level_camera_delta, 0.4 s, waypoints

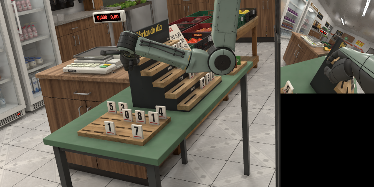R -103 403 1517, -10 91 40, 12 -39 91, 0, tips 26 68 139, 27 108 150, 7 34 113, -13 46 71. Base. Camera 1391, -4 32 95, 99 13 0

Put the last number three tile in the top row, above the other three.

R468558475506527500500t499501500i500500500m500497495r500500501 B500500500
